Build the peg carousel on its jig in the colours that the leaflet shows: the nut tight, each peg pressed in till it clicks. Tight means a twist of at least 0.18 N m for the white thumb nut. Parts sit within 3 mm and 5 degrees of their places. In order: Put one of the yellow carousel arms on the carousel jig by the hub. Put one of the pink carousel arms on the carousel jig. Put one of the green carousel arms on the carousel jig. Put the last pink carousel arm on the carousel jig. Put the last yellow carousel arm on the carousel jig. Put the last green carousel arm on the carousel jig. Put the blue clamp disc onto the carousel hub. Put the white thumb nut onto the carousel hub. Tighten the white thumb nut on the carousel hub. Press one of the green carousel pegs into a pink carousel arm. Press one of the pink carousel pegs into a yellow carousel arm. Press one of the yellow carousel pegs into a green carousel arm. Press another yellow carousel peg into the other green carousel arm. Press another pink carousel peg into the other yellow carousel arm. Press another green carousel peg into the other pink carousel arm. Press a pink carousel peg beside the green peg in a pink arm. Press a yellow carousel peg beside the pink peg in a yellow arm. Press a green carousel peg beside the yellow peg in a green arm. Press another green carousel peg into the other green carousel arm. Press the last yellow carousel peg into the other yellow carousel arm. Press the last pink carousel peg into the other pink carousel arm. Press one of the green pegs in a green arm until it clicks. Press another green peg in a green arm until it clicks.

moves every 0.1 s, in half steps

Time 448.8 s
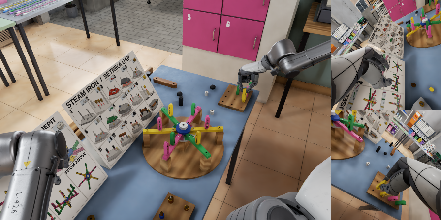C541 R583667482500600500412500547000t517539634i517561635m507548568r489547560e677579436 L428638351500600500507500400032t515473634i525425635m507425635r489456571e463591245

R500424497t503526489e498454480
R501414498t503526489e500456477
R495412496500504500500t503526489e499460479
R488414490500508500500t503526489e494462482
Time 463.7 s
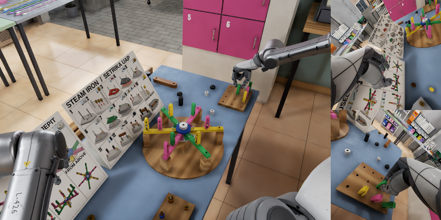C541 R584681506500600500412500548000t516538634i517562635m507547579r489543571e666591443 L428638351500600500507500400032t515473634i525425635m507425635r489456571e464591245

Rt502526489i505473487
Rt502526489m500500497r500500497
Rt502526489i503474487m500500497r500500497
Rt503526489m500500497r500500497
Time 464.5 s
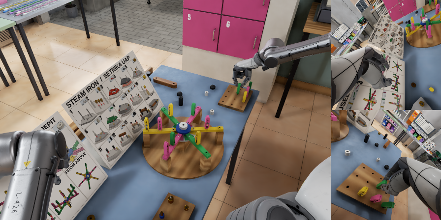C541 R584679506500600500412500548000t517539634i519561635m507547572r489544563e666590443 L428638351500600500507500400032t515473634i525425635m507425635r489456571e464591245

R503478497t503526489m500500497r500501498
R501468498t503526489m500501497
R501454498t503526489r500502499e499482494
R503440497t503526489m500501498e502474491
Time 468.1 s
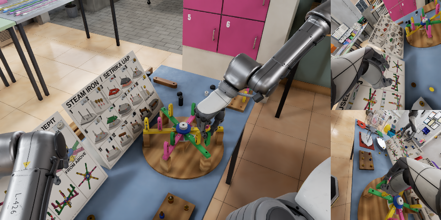C541 R531651397498600499410497457000t517539634i519560635m507548567r489546560e629560432 L427638351500600500507500400032t515473634i525425635m507425635r489456571e463591245

R506540499
R506528499e491520511
R504518501
R503508500
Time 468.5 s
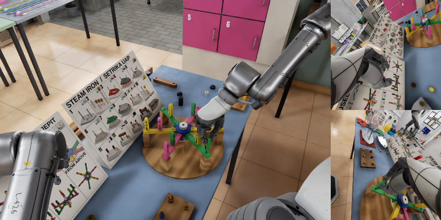C541 R531657397497600498410497457000t517539634i519560635m507548567r489546560e627564434 L428638351500600500507500400032t515473634i525425635m507425635r489456571e463591245

R503502500
hold
hold
hold
R504502498502496501500
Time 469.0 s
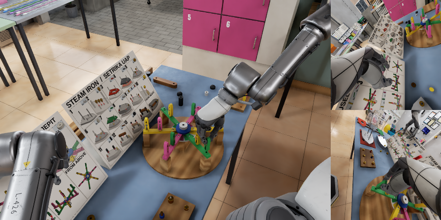C541 R531657397497600499410497456000t517539634i519560635m507548567r489546560e627564434 L428638351500600500507500400032t515473634i525425635m507425635r489456571e463591245

R504506498502494501500
R504504498500496500500
R504502498
R504502498
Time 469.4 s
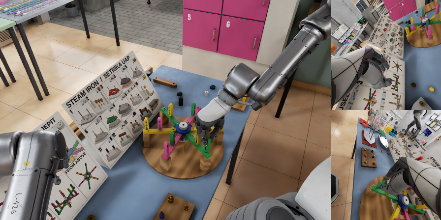C541 R531658397497600499411497454000t517539634i519560635m507548567r489546560e626564434 L427638351500600500507500400032t515473634i525425635m507425635r489456571e463591245

hold
R503502500
R501506498
R501506498t507526489
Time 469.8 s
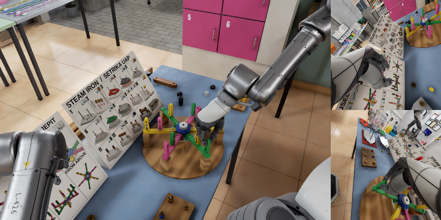C541 R531659397497600499411497454000t517539634i519560635m507548567r489546560e626565435 L428638351500600500507500400032t515473634i525425635m507425635r489456571e463591245

R503506500t507525489i504474487
Rt507525489
Rt506525489
Rt507525490i505474488
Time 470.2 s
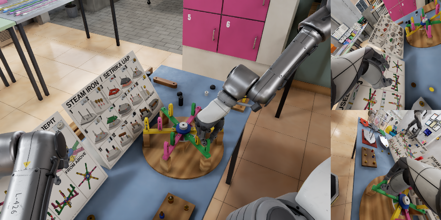C541 R531660397497600499411497454000t517539633i517560635m507548567r489546560e626566435 L428638351500600500507500400032t515473634i525425635m507425635r489456571e463591245

Rt507525490
R504502498500498500500t507525490
R504504498500494500500t506525490
R504506498500488500500t506525490
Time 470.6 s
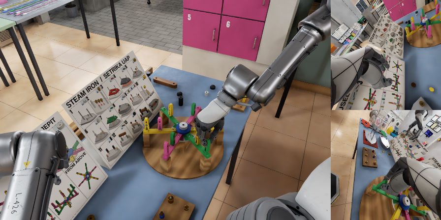C541 R531660397497600499413497451000t517539633i517561635m507548567r489546560e625564434 L428638351500600500507500400032t515473634i525425635m507425635r489456571e463591245

R504508498t506525490e490508502
R503510500t506525490e498522512
R506512502t506525490
R504514501t506525490
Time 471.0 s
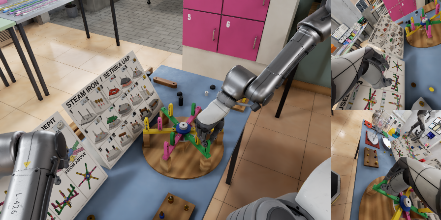C541 R532661397497600498414497449000t517539633i517561635m507548567r489546560e625566435 L428638351500600500507500400032t515473634i525425635m507425635r489456571e463591246

R504512498t506525490
R504512498t506525490
R504514501t506525490
R504512501t506525490
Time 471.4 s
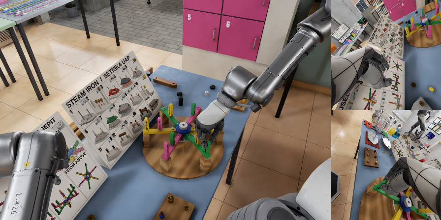C541 R532661397497600499414496449000t517539633i517561635m507548567r489546560e625566435 L428638351500600500507500400032t515473634i525425635m507425635r489456571e463591246

R504506501t503526489
R503500500t503526489
R503496500t503526489
R504492498t503526489
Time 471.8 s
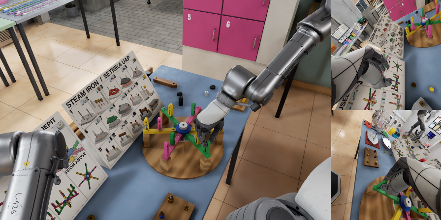C541 R532661397497600498414497449000t517539633i517561635m507548567r489546560e625566435 L427638351500600500507500400032t515473634i525425635m507425635r489456571e463591246

R503492497t503526489
R503494497t503526489
Rt503526489
Rt503526489
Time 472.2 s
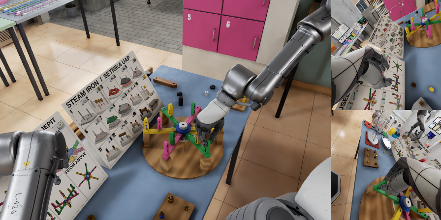C541 R532660397497600498414497449000t517539633i517561635m507548567r489546560e625565435 L427638351500600500507500400032t515473634i525425635m507425635r489456571e463591245

Rt502520493i504480492
R504502498t500507498i501493498
R503504500t500499500i499500500
hold
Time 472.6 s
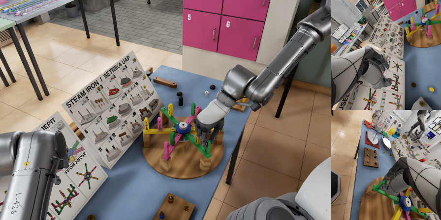C541 R532661397497600498414497449002t516537634i518562636m507548567r489546560e625566435 L428638351500600500507500400032t515473634i525425635m507425635r489456571e463591245

Rt500499500i499501500
R504498498i499501499
R504496498t500498499i499503499
R503490500t499495499i498506499m500499503r500499503
R501484498t499495500i499507500m500499504r500498506
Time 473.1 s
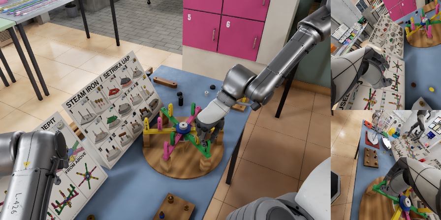C541 R532660397497600498414497449004t516536633i517564635m507548567r489546560e626565435 L427638351500600500507500400032t515473634i525425635m507425635r489456571e463591245

R503478497t499497501i499504501m500499509r500497507
R503470497m500501506r500498507
R507458503i500499500m500500503r500499505e520494501
R513448513m500500502e532498505
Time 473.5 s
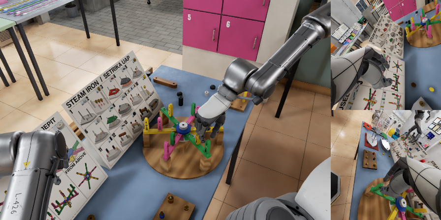C541 R532653397497600499414497449011t515532634i516570636m507548575r489543570e629564434 L427638351500600500507500400032t515473634i525425635m507425635r489456571e463591245

R524458534m500500502e546514514
R536474555500504500500r500500501
R544490569500510500500m500500502
R548498577501516498500m500500502
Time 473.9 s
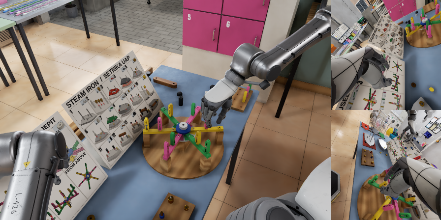C541 R538647408496600499412496452010t515532634i516569635m507547577r489543571e642567437 L428638351500600500507500400032t515473634i525425635m507425635r489456571e463591245

R548502580501520498500m500500502e559512504
R548502580501522498500m500500502e555508498
R550500579501524498500e555506496
R554500580501526498500e553504494
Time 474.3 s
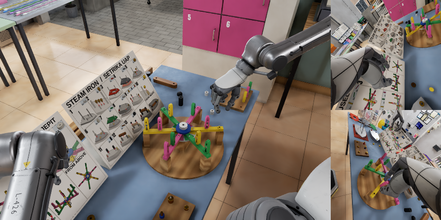C541 R549647426497600499406497467010t515532634i516569635m507547580r489543571e656569437 L427638351500600500507500400032t515473634i525425635m507425635r489456571e463591245

R553502581501528498500e550504492
R553504584501528498500e546504491
R551502580501530498500e542504490
R550500579501530498500e536502490
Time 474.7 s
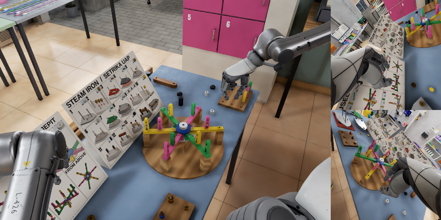C541 R560648445498600500401498489010t515532634i516569635m507547580r489543571e668570435 L428638351500600500507500400032t515473634i525425635m507425635r489456571e463591245

R548500577501530498500e530502491
R548500577501532498500e526502490
R550500579501532498500e525502492
R552500578501530498500e522504495
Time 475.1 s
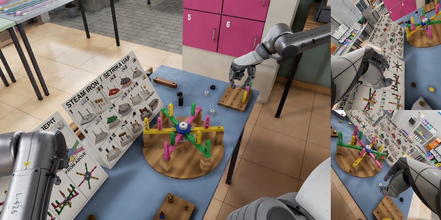C541 R570649462499600500401499513010t515532634i516569635m507547580r489543571e675571433 L428638351500600500507500400032t515473634i525425635m507425635r489456571e463591245

R551500580501528498500e517506495
R548500580501526498500e511508499
R548500580501526498500e507508501
R550502579501524498500e506508502
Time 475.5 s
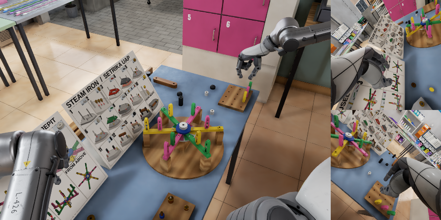C541 R581649480500600500406500533010t515532634i516569635m507547580r489543571e678572432 L428638351500600500507500400032t515473634i525425635m507425635r489456571e463591245

R552504578501522498500e503514505
R551504580501518498500e501516508
R550506581503514500500e496520512
R548512577502510501500e490526515
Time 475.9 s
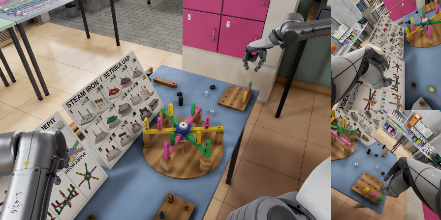C541 R592650498500600500411500546010t515532634i516569635m507547580r489543571e679576433 L428638351500600500507500400032t515473634i525425635m507425635r489456571e463590245

R541530567
R533550555
R520566532501500498500
R508572512
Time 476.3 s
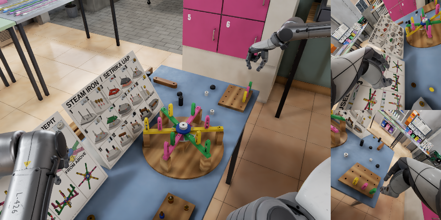C541 R599661510500600499412500548010t515532634i516569635m507547580r489543571e677584437 L428638351500600500507500400032t515473634i525425635m507425635r489456571e463591245

R503564500e486524514
R503552497e487516510
R503542497
R501538498
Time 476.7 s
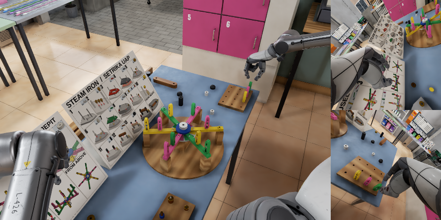C541 R599673511501600500412501548010t515532634i516569635m507547580r489543571e675589440 L428638351500600500507500400032t515473634i525425635m507425635r489456571e464591245

R498530499
R501524498
R501516498
R503512497
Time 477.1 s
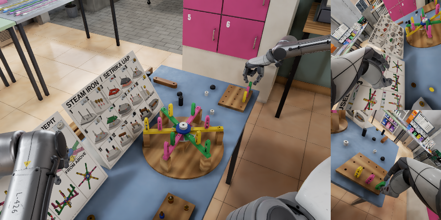C541 R599679511500600500412500548010t515532634i516569635m507547580r489543571e674591441 L428638351500600500507500400032t515473634i525425635m507425635r489456571e463591245

R503510497
R501506498
R501502498
hold
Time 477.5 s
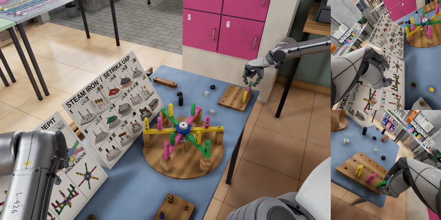C541 R599681511500600500412500548010t515532634i516569635m507547580r489543571e674592441 L428638351500600500507500400032t515473634i525425635m507425635r489456571e464591245

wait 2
Rt500503500i500497500
Rt501505500i501495500
hold
Rt501504500i501495500
